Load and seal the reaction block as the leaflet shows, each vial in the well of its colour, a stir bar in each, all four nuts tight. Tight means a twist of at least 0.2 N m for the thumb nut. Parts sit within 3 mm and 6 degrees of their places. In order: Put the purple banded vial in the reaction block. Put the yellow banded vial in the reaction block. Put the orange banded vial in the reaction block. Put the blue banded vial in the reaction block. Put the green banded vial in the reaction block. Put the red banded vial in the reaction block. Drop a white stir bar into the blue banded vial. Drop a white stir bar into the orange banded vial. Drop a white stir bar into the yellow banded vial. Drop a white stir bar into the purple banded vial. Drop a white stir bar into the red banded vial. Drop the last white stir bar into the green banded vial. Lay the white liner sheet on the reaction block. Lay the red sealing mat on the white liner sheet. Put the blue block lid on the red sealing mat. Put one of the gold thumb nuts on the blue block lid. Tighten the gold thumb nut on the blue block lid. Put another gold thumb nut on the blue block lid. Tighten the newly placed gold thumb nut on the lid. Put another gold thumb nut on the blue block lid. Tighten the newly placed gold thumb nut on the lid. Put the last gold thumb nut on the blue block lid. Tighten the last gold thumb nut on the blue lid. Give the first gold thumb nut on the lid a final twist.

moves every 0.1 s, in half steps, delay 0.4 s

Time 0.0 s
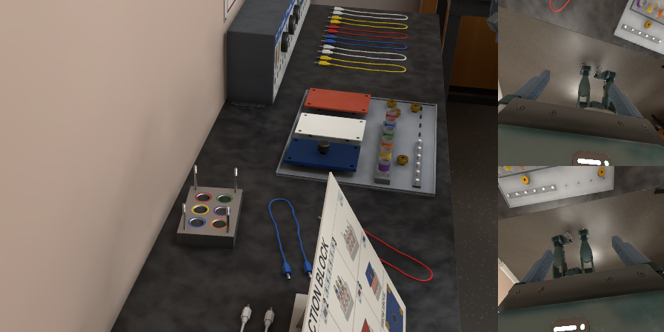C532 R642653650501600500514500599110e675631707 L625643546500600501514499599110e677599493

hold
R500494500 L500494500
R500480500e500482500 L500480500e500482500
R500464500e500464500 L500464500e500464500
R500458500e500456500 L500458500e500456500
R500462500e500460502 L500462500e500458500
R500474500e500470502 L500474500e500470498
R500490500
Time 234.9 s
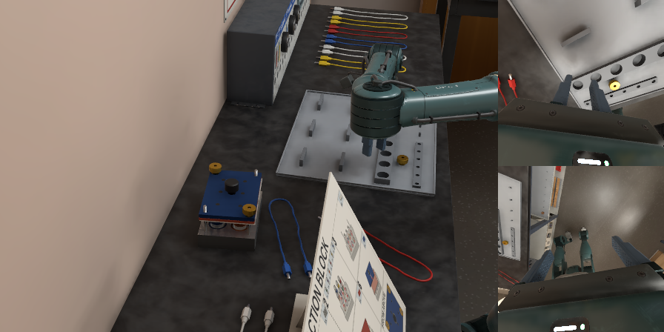C532 R695643661501600500594499535110e761621660 L573706605500600499574501567034e555643532

L512502506500492500500
hold
hold
L500500500
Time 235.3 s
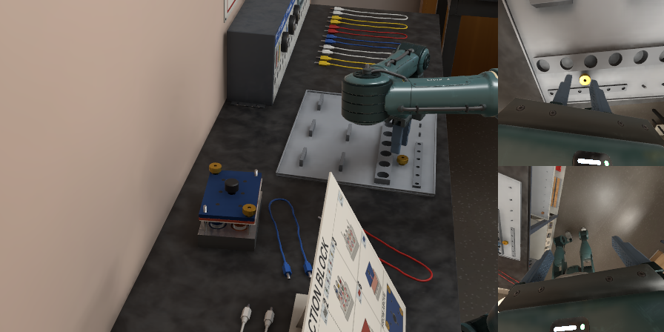C532 R695643661501600500594500535110e761621660 L588709613500600500549500587034e553645546

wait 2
L502508500
L504516502
L504528502
L504534502
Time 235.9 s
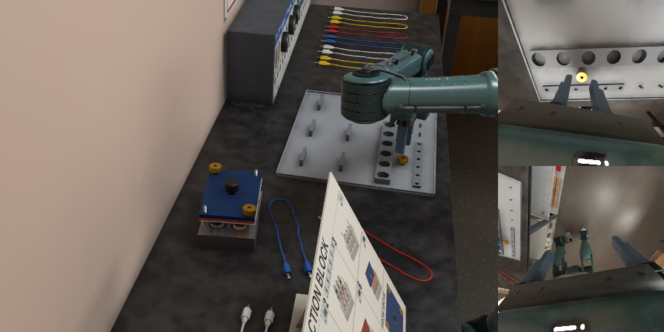C532 R695643661501600500594500535110e761621660 L589709614500600500546500589034e553645548

L502530500
L500522500
L500512500
L500504500
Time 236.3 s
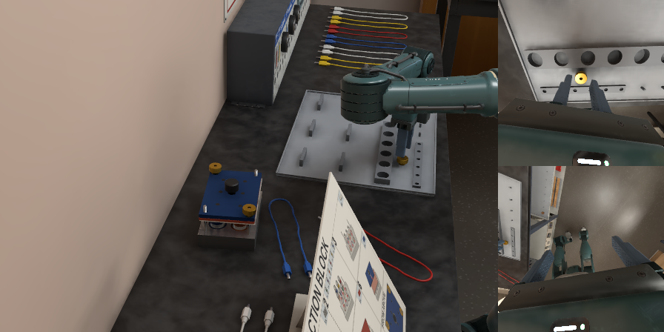C532 R695643661501600500594500535110e761621660 L590712614500600500546500589034e553646549

hold
L500500500500500500484
hold
hold
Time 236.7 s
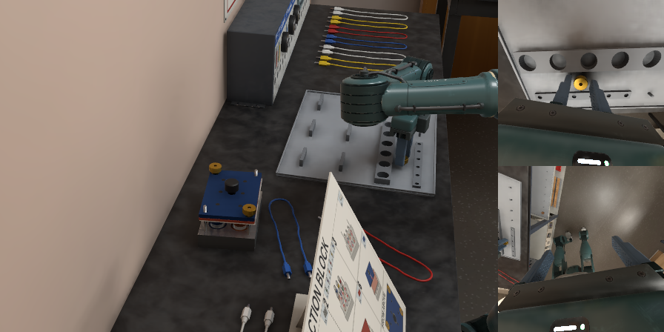C532 R695643661501600500594500535110e761621660 L590717614500600500546500589034e554648550

hold
hold
hold
L500488500
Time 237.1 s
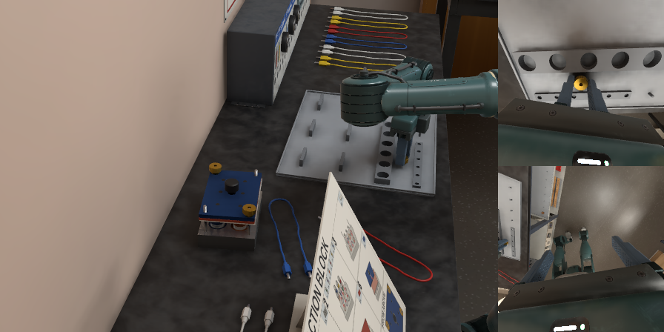C532 R695643661501600500594500535110e761621660 L590717614500600500546500589025e554648550

L498476500
L494462496500494500500
L484452493500488500500
L457446482500480500500
L429446469500470500500
L406450458500462500500
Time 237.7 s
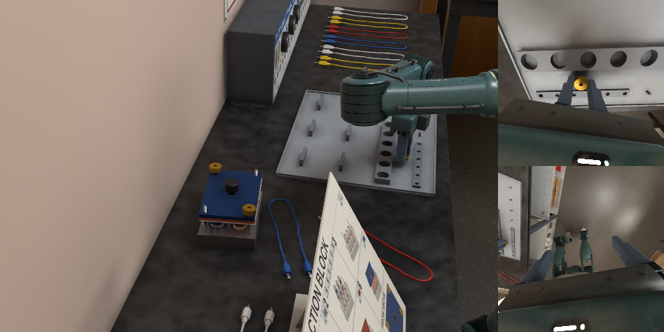C532 R695643661501600500594500535110e761621660 L590715614500600500546500589025e554647550

L392456450500456500500
L388464444498452500500
L386468442498450500500
L384470438500446502500
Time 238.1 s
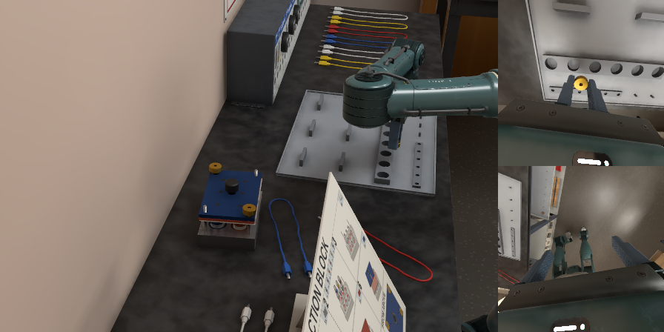C532 R695643661501600500594500535110e761621660 L581704610500600500532500595025e554644540

L387472436500444502500
L389474432498442502500e515500461
L391476428498440500500e513504469
L399478422500438500500e511502474
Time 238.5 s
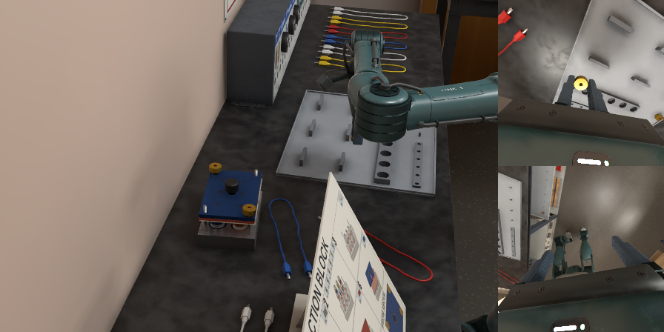C532 R695643661501600500594500535110e761621660 L557695599501600500498500600025e557641523

L403478414500436502500e511502472
L410482405498436502500
L418486401498436502500
L420494401500436502500
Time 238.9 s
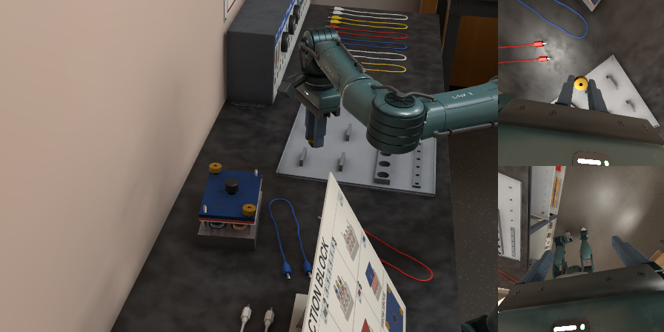C532 R695643661501600500594500535110e761622660 L533690584501600500456500590025e561641514

L420504403500436502500
L418510411498438502500
L417512423498442500500
L426512441498452500500
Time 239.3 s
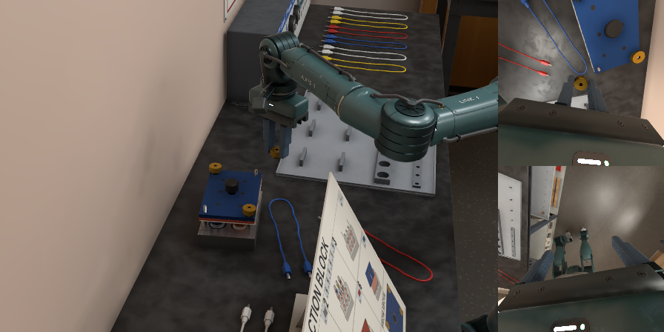C532 R695643661501600500594500535110e761621660 L514686564501600501419500559025e564641509

L438512454498460502500
L455508470498472502500
L471506483498482502500
L478504489498488502500
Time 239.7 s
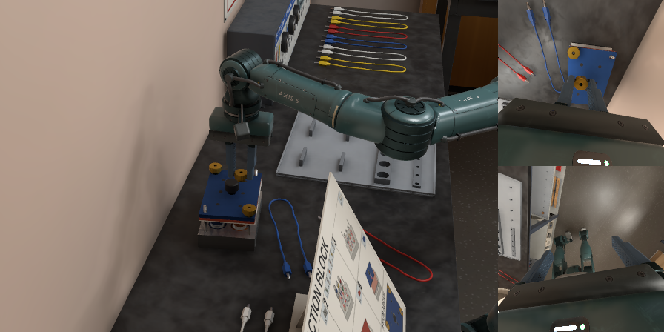C532 R695643661501600500594500535110e761621660 L496687544501600501401501516025e563640511

L480504489500490502500
L482504491500490500500
L486502493500490500500
hold
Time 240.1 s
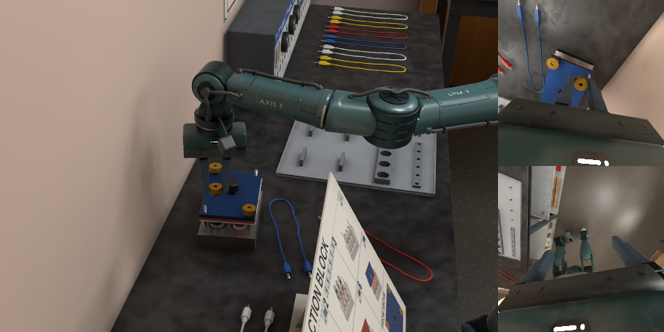C532 R695643661501600500594500535110e761621660 L486689537501600501400501492025e559640520

L498500498
hold
hold
hold
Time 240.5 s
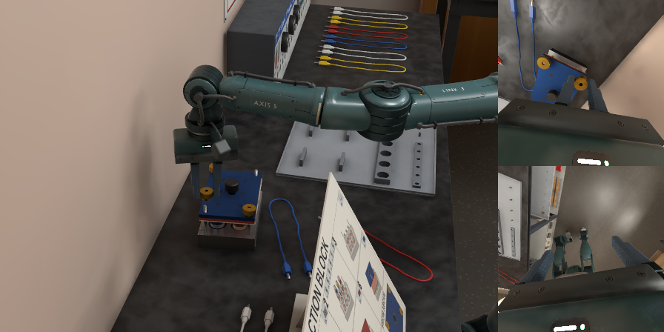C532 R695643661501600500594500535110e761621660 L482690535501600501401501485025e557641526

hold
hold
L500508506
L499514514
L497520518
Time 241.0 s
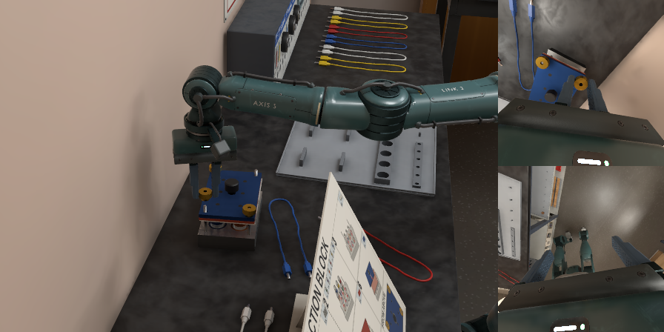C532 R695643661501600500594500535110e761621660 L482690534501600501401501484025e556641526

L497522516
L500520510
L500514504
L500512500
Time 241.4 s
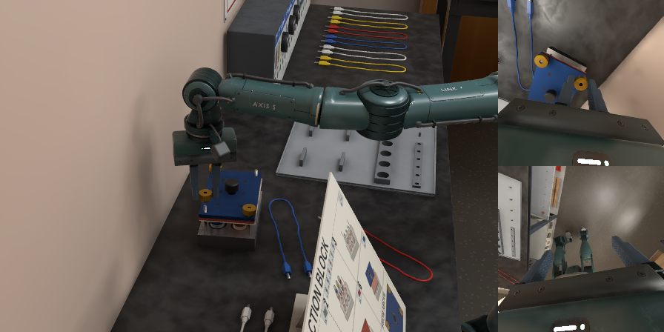C532 R695643661501600500594500535110e761621660 L482692536501600501401501484025e556641527

L500514502
L500514500
L500512500
L500508500
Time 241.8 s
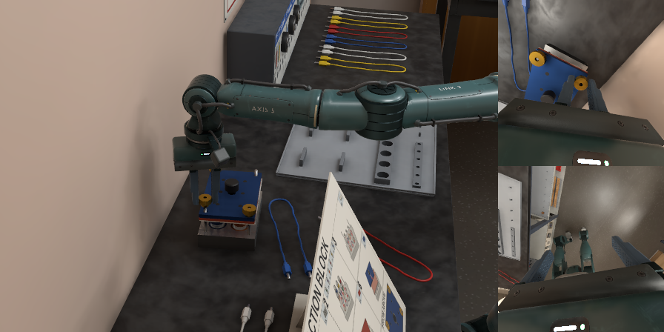C532 R695643661501600500594500535110e761621660 L482696538501600501401501484025e556642528

hold
L500502502
hold
L500502502500508500504
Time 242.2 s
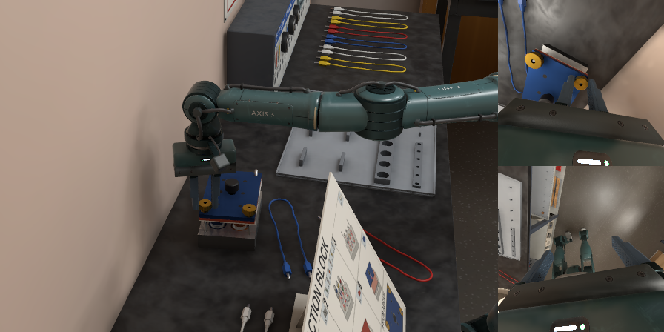C532 R695643661501600500594500535110e761621660 L482699538500600501401501484025e556642528

L500502502500544500500
L500502502500582500500
L500502502500602500500
L500502502500606500500
L500502502500608500500
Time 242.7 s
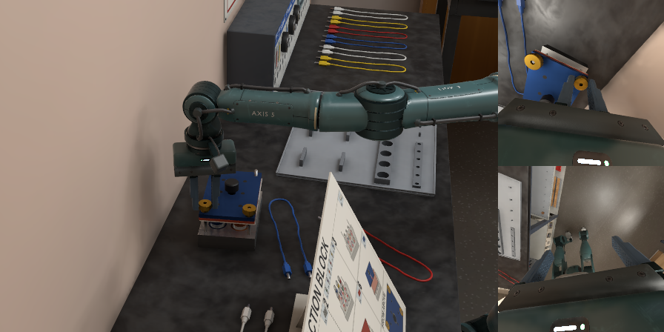C532 R695643661501600500594500535110e761621660 L482699538500600501401500490025e556642528

L500502502500604500500
L500500502500606500500
L500500502500606500500
L500500502500606500500
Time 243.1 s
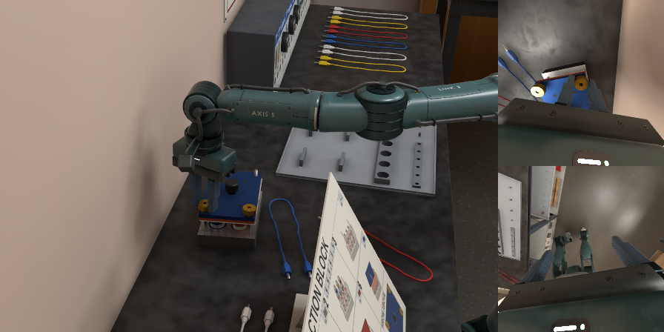C532 R695643661501600500594500535110e761621660 L482699538500600501420499560025e556642528

L502500502500604500500
L502500502498604500500
L500500502498606500500
L500500502500606498500
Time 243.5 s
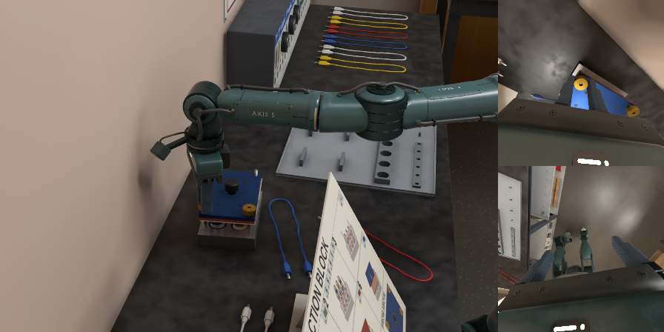C532 R695643661501600500594500535110e761621660 L482699538500600501486499599025e556642527

L500500502500606498500
L500500502500606500500
L500500502500604500500
L500500502500604500500
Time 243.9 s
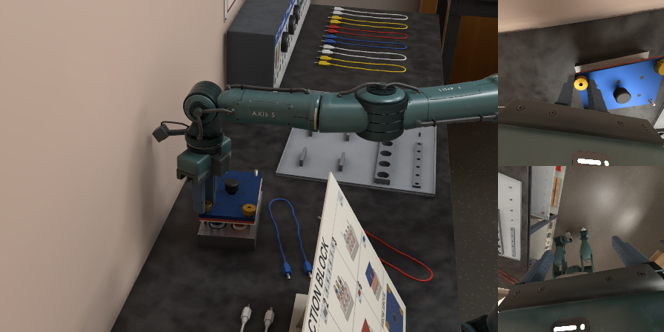C532 R695643661501600500594500535110e761621660 L482699538500600501560499580025e556642527

L500500502500606500500
L500500502500604500500
L500500502500604500500
L500500502500606500500
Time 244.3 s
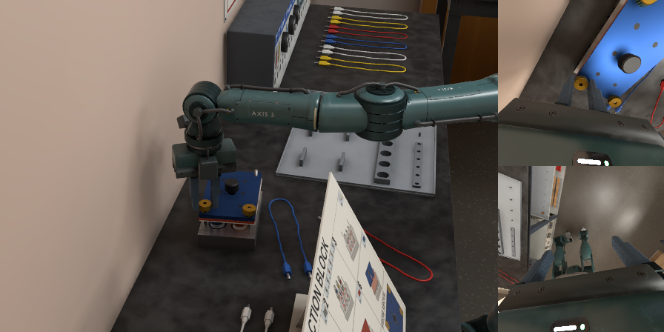C532 R695643661501600500594500535110e761621660 L482699538500600501599500515025e556642528

L500500502500604500500
L500500502500606500500
L500500502500592500500
L500500502500514500500
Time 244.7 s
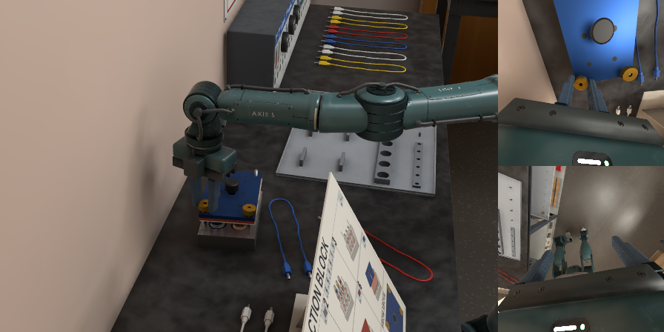C532 R695643661501600500594500535110e761621660 L482699538500600501581500441025e556642527

L500500502500434500515
L500500502500396500510
L500500500500388500500
L500500498500386500500
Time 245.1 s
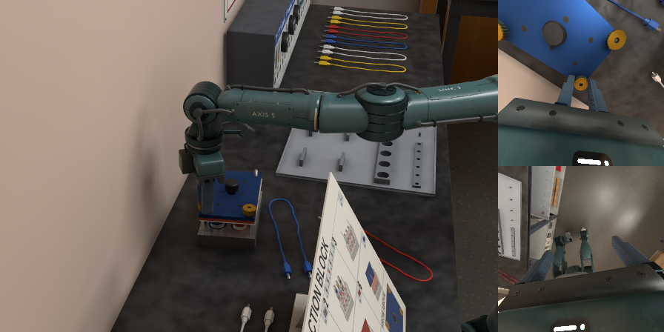C532 R695643661501600500594500535110e761621660 L482699538500600501527501404025e556642527

L500500498500388500500
L500500500500388500500
L500502500500390500500
L500500500500388500500
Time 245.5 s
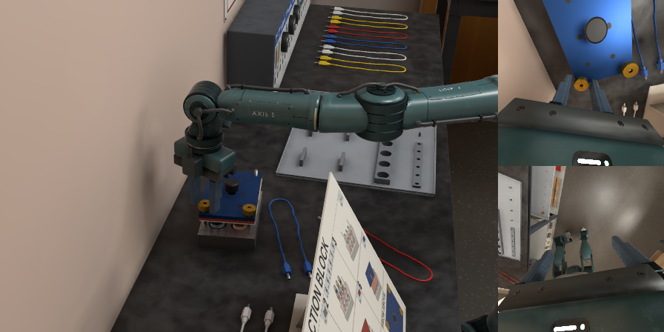C532 R695643661501600500594500535110e761621660 L482699538500600501586500448035e556642527

L500500500502386500500
L500500500500388500500
L500500498500388500500
L500500500500388500500
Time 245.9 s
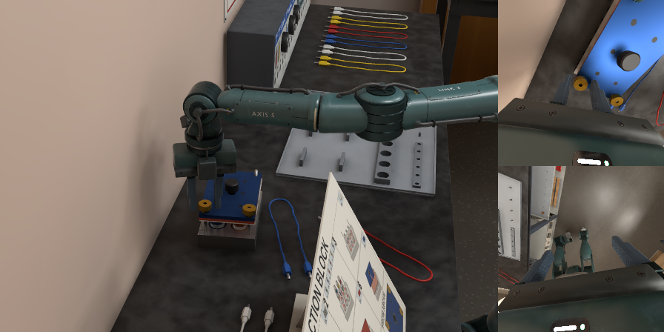C532 R695643661501600500594500535110e761621660 L482699538500600501596500529035e556643527

L500500500500390500500
L500500502500388500500
L500500500500388500500
L502500498500390500500
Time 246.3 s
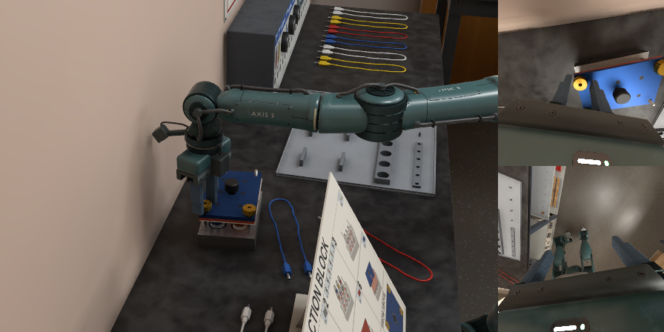C532 R695643661501600500594500535110e761621660 L482699538500600501542499591035e556643528

L502500498500390500500
L500498500500388502500
L500500500500388500500
L500500500500388500500
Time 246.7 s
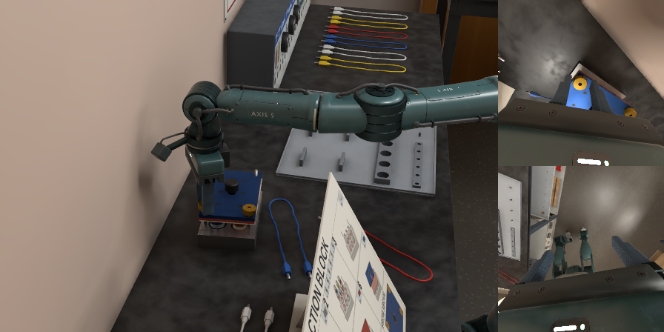C532 R695643661501600500594500535110e761621660 L482699538501600501461500592035e556643528

L500500502500388500500
L500500500500388500500
L500500500500396502500
L498500500500436502500
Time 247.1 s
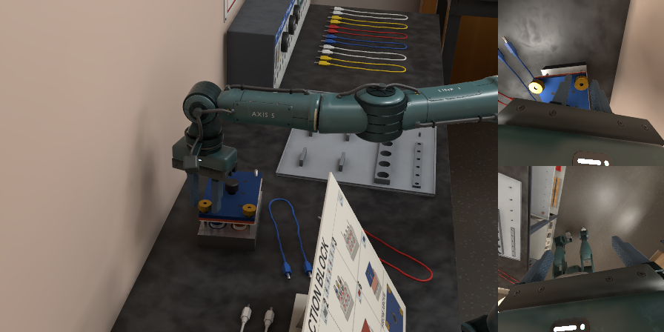C532 R695643661501600500594500535110e761621660 L482699538501600501406501533035e556643528

L500500498500476500500
L500500502
hold
hold
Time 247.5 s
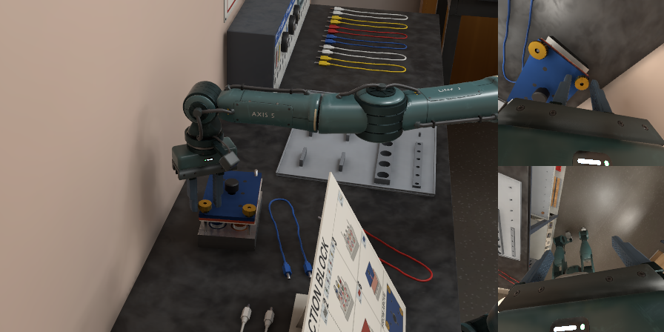C532 R695643661501600500594500535110e761621660 L482699538500600501409501458035e556643527

hold
hold
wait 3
L500498500500546500484
L500498500500592500500
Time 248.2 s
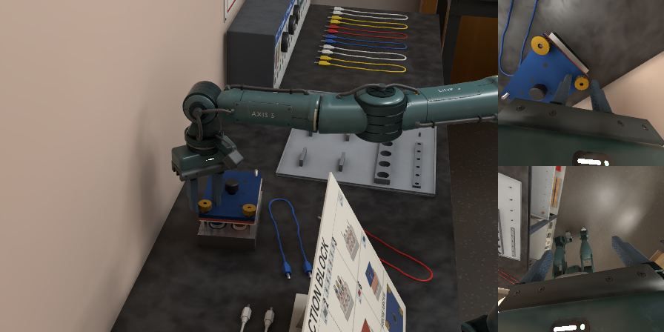C532 R695643661501600500594500535110e761621660 L482699538501600501411501454035e556643528

L500500498500610500500
L500502500500612500500
L500502500500612500500
L500502500500612498500
L500502500500614498500
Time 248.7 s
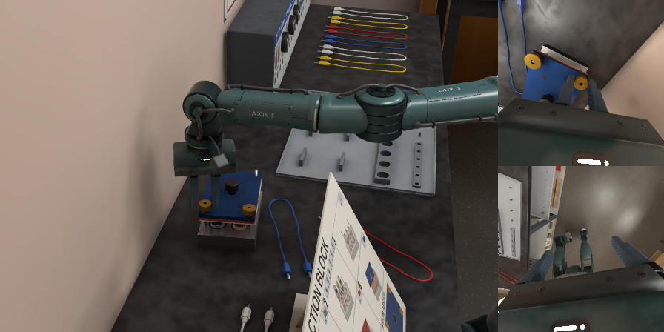C532 R695643661501600500594500535110e761621660 L482699538500600501400501496024e556643528

L500502500500612500500
L500502500500610500500
L500502500500612500500
L500502500500612500500
